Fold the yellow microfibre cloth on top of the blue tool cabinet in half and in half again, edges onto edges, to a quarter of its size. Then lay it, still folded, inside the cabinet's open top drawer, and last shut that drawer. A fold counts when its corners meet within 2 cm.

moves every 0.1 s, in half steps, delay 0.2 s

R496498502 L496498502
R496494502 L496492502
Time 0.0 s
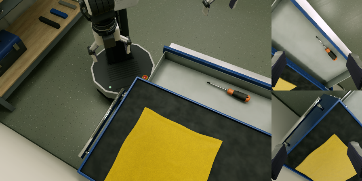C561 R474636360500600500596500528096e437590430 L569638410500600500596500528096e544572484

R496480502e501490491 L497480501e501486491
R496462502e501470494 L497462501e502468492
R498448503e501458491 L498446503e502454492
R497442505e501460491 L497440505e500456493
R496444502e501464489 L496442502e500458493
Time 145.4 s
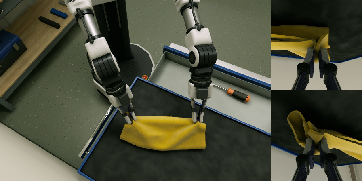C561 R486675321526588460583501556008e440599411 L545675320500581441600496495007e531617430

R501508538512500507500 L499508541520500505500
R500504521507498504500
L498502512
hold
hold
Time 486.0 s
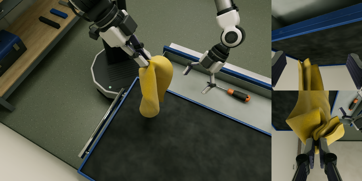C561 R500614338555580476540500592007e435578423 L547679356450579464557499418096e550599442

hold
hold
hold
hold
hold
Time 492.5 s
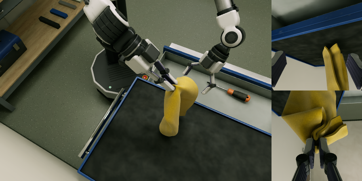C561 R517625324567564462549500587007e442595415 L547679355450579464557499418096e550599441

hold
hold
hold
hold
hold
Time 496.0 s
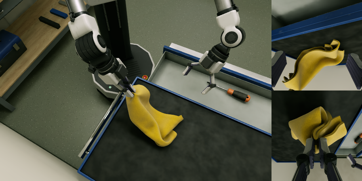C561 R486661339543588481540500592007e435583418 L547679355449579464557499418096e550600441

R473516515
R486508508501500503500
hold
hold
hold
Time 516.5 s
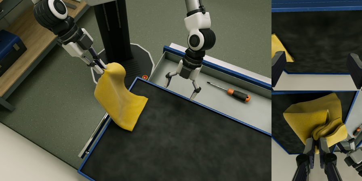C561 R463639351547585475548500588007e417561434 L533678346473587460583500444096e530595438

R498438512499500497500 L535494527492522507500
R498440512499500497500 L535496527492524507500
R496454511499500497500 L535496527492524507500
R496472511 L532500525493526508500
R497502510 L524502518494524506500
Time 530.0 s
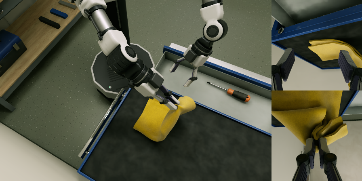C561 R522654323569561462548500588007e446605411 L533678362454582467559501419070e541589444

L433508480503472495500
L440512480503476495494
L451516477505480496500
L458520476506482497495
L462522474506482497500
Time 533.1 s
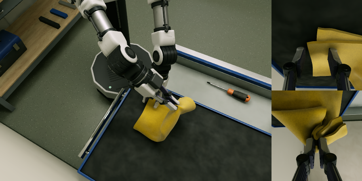C561 R522654322569562463547499588007e446606411 L505694344478591464585500447039e511604433

hold
hold
hold
hold
hold
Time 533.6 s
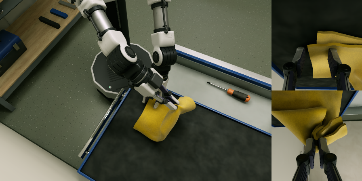C561 R522654323569562463547499588007e446606411 L505695344478590464585500447039e511604432

hold
L502498501500500500493
L504498500500500500485
L507496500
L507496500
hold
L502498501
hold
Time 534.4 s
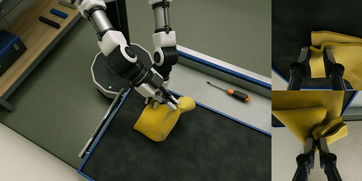C561 R522654322569562463547499588007e446606411 L506694344478591464585500447024e512605432

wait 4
L502496501500500500490
L504494500500500500490
L504494500500500500490
L503496502500500500495
hold
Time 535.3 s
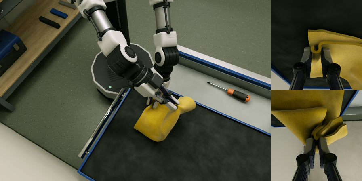C561 R522654322569562463547499588007e446606411 L507694343478591464585500447014e513605432

L501498503
L499498502500500500495
hold
L500498504
hold
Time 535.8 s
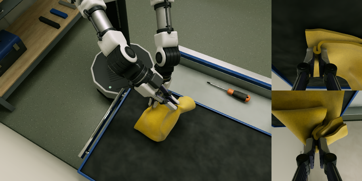C561 R522654322569562463547499588007e446606411 L508694343478591464585500448005e514605432

hold
hold
L498490503
L498484503
L498478503
L500478504
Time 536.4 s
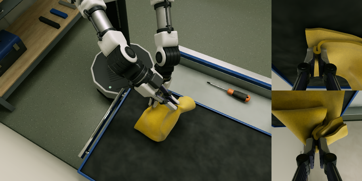C561 R522654322569562463547499588007e446606411 L508693343478591464585500448005e514605432

hold
L500494504
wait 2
L503496502
L508492502
L515490502
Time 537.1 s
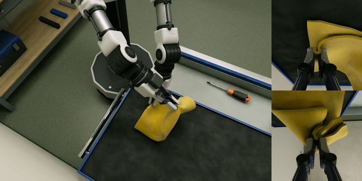C561 R522654322569562463547499588007e446606411 L508690343478591464585500448005e513603433

L517490503
L519490504
L519490504
L517496510
L514502515
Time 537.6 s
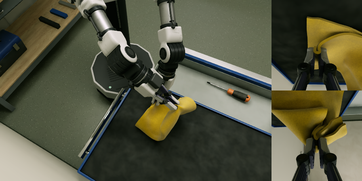C561 R522654322569562463547499588007e446606411 L511688343478591464585500447005e516602433

L511508518
L506510517
L501514514
L496514511
L494512510
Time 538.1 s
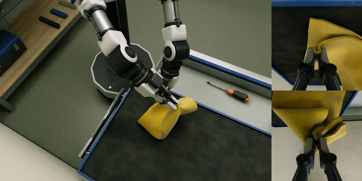C561 R522654322569562463547499588007e446606411 L515689345478591464585500448005e518601434

L493508508
hold
L498500503
hold
hold
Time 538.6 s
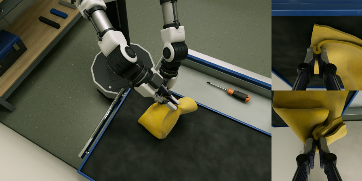C561 R522654322569562463547499588007e446606411 L514692347478591464585500447005e517601434

hold
R501500510498498499500 L500496504
R504502514498496499500 L499494506
R508502518500492500500 L499490509
R510502522500490500500 L499488509
R512506523500490500500 L501488510
R512506523498490499500 L501488510
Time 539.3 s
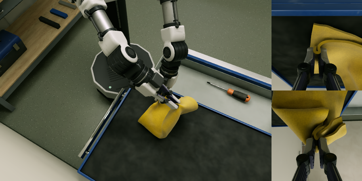C561 R523654324571561464545500589007e446606411 L514691347478591464585500448005e517600434

R512506523500490500500 L501490510
R510504522500490500500 L501490510
R510506522500492500500 L502492513
R510506522498492499500 L503494515
R510504522499492497500 L504496516
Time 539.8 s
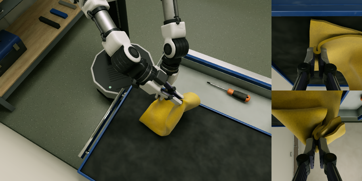C561 R527656328573562470538500593007e447607412 L515689349478591464585500448005e517597435

R509504524499492497500 L506496517
R509506524499492497500 L506498517
R510506522498492499500 L504500516
R508504518 L503500515
R504502514500496500500 L501498510
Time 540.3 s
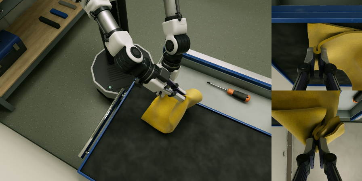C561 R530658333576560475532500595007e449606413 L516688352478591464585500447005e517594437

R499500509
hold
L498498503
hold
hold
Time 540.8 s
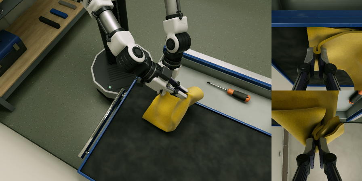C561 R532659335576560477529500596006e450607414 L517689354478591464585500447005e517593437

R495496501499498497500 L498490503496500502500
R493492496 L497480501494500503500
R489490491498498496500 L496470500490502506500
R488488489498496496500 L494466499488502509500
R486488488499496495500 L494462499485502510500
R486486488499496495500 L495464497486502508500
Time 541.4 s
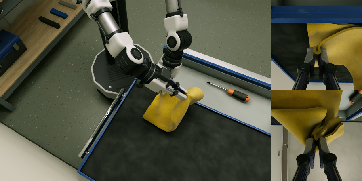C561 R531658333577559477528500596006e449608412 L517686353476589461585500447005e517591439

R488488489499498495500 L493464496486502508500
R491490492499498495500 L492464493487502511500
R491492495 L492464491487500511500
R492492498498498496500 L491464488485500510500
R494492499498498496500 L491466488485502510500
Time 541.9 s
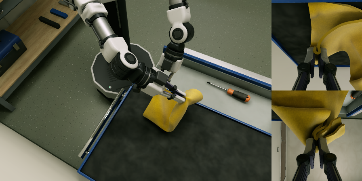C561 R529655329580556479525500597006e446612409 L515677352469581451584500446005e518586442

R493494500 L491466488485502510500
R493494500499498497500 L491466488485502510500
R493496500499498497500 L491468488485502510500
R495496501 L492474491487502506500
R495496504499500497500 L494482494493500505500
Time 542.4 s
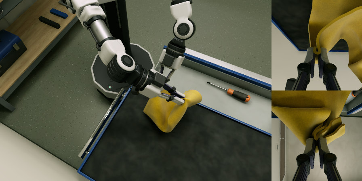C561 R528654327582554480524501597006e444614408 L513669348462572442584500445005e519584443

R497496505 L496490500496500502500
hold
hold
L499498502
hold
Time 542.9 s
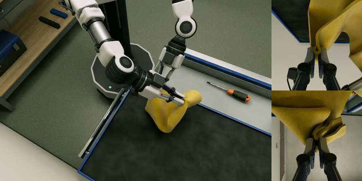C561 R527654327583553480523500597006e444615407 L512665346459567438583500445005e520583444

hold
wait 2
R497498510 L497498505
hold
L496498502
R496498507
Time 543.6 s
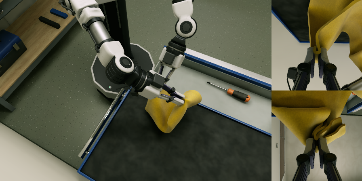C561 R527654327583552480523500597006e444614407 L512665346459567438583500445005e520583444

hold
hold
R490494501502502501500 L497500498
R487490495501506503500 L492500493497500501500
R479488488501508503500 L487502486
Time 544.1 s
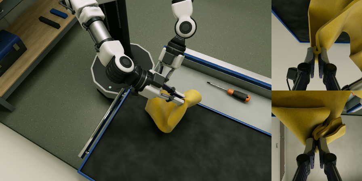C561 R527654327583553480523500597006e444614407 L512665346459567438583500445005e520583444

R477486484501510503500 L486502480
R475484483502512504500 L485504478497500501500
R476486486502512504500 L484504475496500502500
R480490491501510503500 L483506477
R484492496 L482508476
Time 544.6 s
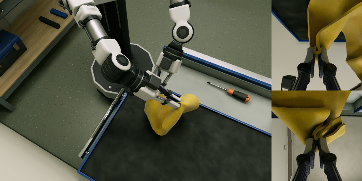C561 R523651322579555474531499595006e443613406 L509666341459566437583500445005e519587441

R488494498499504502500 L482506476497498501500
R489496499498504499500 L483506477
R491496499 L488504481497500501500
R494496503500502500500 L491504488
hold
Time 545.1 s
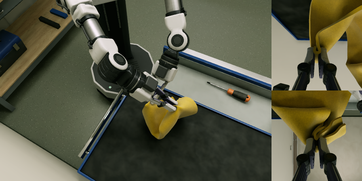C561 R520650319577556470536500593006e441612406 L505668334458565436584500445005e517593438

R496498507
hold
hold
hold
hold
hold
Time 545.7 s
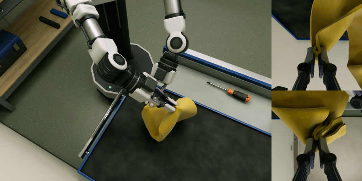C561 R520649319577556470536500593006e441612406 L504669333458564436583500445005e517595437

R499500509 L505504503503504499500
R501502510500502500500 L513510505506508497500
R504506509 L522518506508514493500
R506508510499504502500 L527520509509518492500
R506508510 L530522512512518491500
R506506510 L531522515512516491500
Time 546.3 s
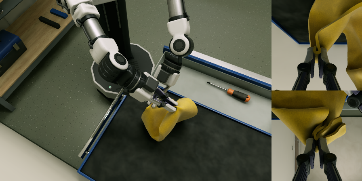C561 R520650319577556470537500593006e442612406 L507671333456568442580500439005e520597435

R503506511500502500500 L531522518510514490500
R504506509 L530520517509514489500
R504504509500502500500 L530518517510514490500
R504506509 L530518517510514490500
R504506509500502500500 L529522519510512490500
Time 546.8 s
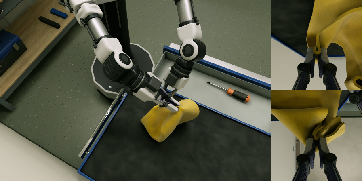C561 R523652320576557468539500592006e443612407 L515677336455577455571500429005e527604433

R504506509 L527522518509512489500
R503506511 L524524518509512489500
R503504511 L522526517509512489500
R504506509 L522526517509512489500
R502506508 L522526517509510489500
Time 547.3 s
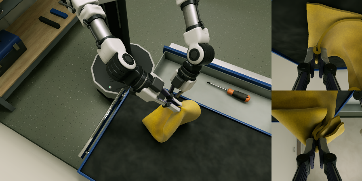C561 R524654321575557467540500592006e444613408 L523683339458584466563500422005e531610432

R500504507 L517520514506508490500
R498502508 L510514510504506493500
L505504507
hold
hold
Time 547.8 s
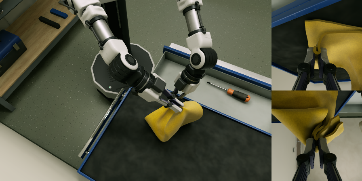C561 R526656321575557467540500592006e445614408 L527688341462589474557500418005e533615430

R496498507
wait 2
L497498505
hold
L498498503
L500498500
L503496495
L506496490
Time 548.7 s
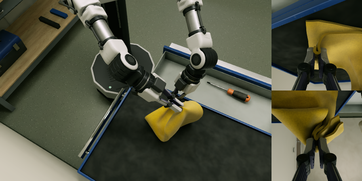C561 R526656321575557467540500592006e445614408 L527689342462589474557500418005e533616430

L508496491
L512502495
L512502502
L513506510
L510508515
